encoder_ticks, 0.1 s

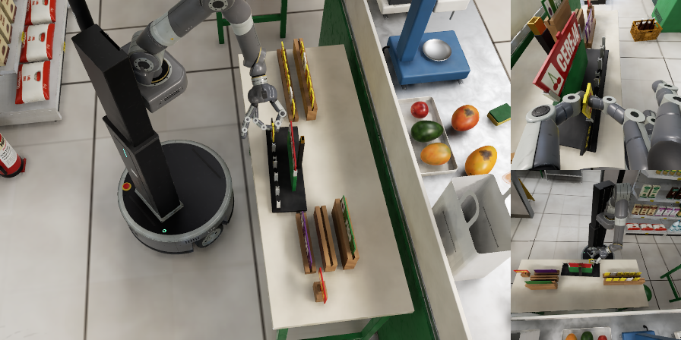R joints 45 39 13 130 108 -67 101, 289 -404 149, -34 -69 -64, -85 51 -10, 0, tips 0 -26 174, 30 103 172, 0 -4 165, -30 103 172. Torso joints 855. Base. Camera -464 -1206 1798, 31 37 -87, 75 -66 -1
2562,2489,2192,3531,3274,1280,3194,0,0,-26,174,30,103,172,0,-4,165,-30,103,172,855,0,0,2048

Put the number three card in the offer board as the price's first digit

2561,2491,2192,3528,3278,1279,3193,0,0,-6,165,30,103,172,0,-19,156,-30,103,172,855,0,0,2048
